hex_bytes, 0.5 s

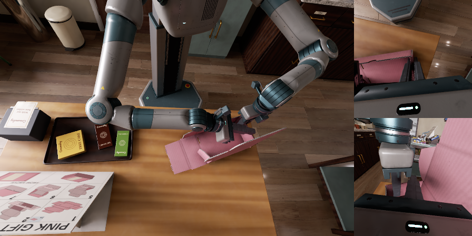R 373 586 239, 95 30 -2, -2 0 -100, 0. L 366 645 293, 1 100 0, 94 -1 34, 9. Base. Camera 1482, 10 90 44, 99 -11 0

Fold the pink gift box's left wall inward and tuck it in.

7C57FE823800800800FFF800800800800800800F06800800800
